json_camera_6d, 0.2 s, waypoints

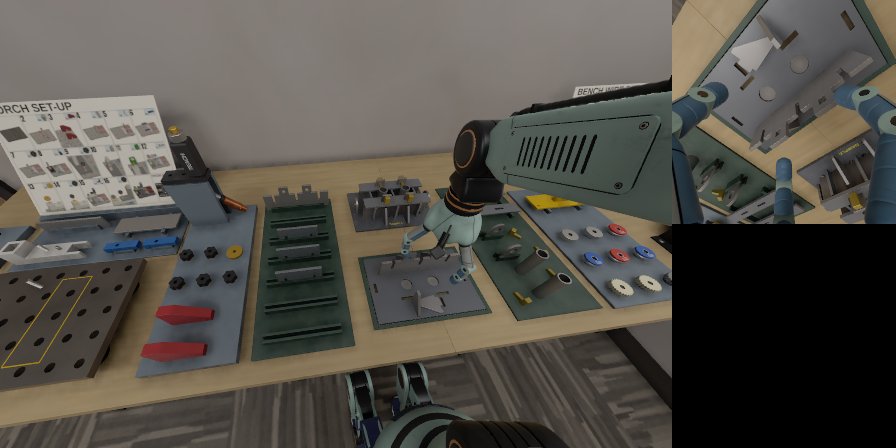R 213 67 487, 2 66 75, -41 -68 61, 100, tips 0 -62 147, 49 29 147, -48 27 147. Base. Camera 536, 0 -64 -77
{"arm": {"position": [0.213, 0.067, 0.487], "rotation": [-0.910, 0.320, -0.264, -0.414, -0.677, 0.609], "gripper": 0.100, "thumb": [0.000, -0.062, 0.147], "index": [0.049, 0.029, 0.147], "middle": [-0.048, 0.027, 0.147]}, "base": [0.000, 0.000, 0.000]}

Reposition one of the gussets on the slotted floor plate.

{"arm": {"position": [0.215, 0.070, 0.482], "rotation": [-0.864, 0.388, -0.321, -0.503, -0.628, 0.594], "gripper": 0.082, "thumb": [0.000, -0.054, 0.147], "index": [0.040, 0.023, 0.147], "middle": [-0.038, 0.021, 0.145]}, "base": [0.000, 0.000, 0.000]}
